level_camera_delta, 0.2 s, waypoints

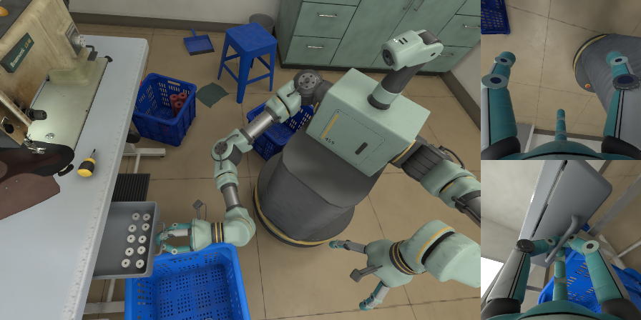R -164 720 161, -99 4 -12, 4 100 1, 0, tips 0 -8 144, 5 1 144, -5 1 145. L 364 604 75, 0 100 0, -74 0 67, 142, tips 0 82 147, 71 -41 147, -71 -41 147. Camera 734, 8 85 52, 100 -10 0

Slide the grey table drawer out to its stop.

R510499501500500500522t500519488i475487479m525487479 L500500500500500500500
